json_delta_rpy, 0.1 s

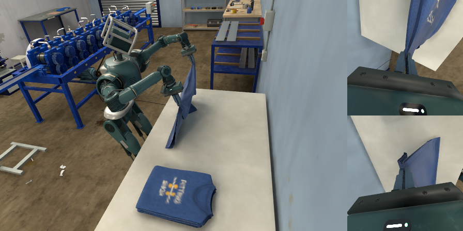R 504 -260 1129, 35 0 -94, -93 -9 -35, 4. L 463 333 1130, 37 -1 -93, -93 -8 -37, 6. Base. Camera 812 -1296 1817, -26 77 -58, 96 27 -7

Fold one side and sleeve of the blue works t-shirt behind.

{"right": {"position": {"x": -1.4, "y": -1.8, "z": 13.6}, "rotation": {"roll": 0.0, "pitch": -1.5, "yaw": -0.4}, "grip": 0.01}, "left": {"position": {"x": 1.1, "y": -1.1, "z": 14.1}, "rotation": {"roll": -0.1, "pitch": -1.3, "yaw": -0.3}, "grip": 0.06}}
